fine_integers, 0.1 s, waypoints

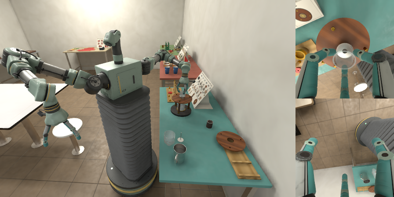R 172 -470 376, 0 0 -100, 0 100 0, 142, tips 0 -82 147, 71 41 147, -71 41 147. L 208 554 218, 6 -15 -99, 76 -64 14, 51, tips 0 33 146, 29 -17 146, -29 -17 146. Base. Camera 841 -529 867, -62 60 -50, 71 70 -4
17200,-47034,37585,-4,-31404,34,14210,0,-8182,14668,7072,4081,14673,-7074,4082,14672,20795,55394,21785,27093,12511,-170,5128,0,3299,14596,2946,-1698,14614,-2916,-1734,14591,0,0,0

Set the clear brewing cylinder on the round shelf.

17183,-47030,37590,5,-31393,-46,14210,0,-8180,14669,7068,4079,14675,-7068,4079,14675,21029,54886,21762,28049,12947,-13,3611,0,2073,14204,963,-707,13813,-1040,-925,13900,-4,5,4
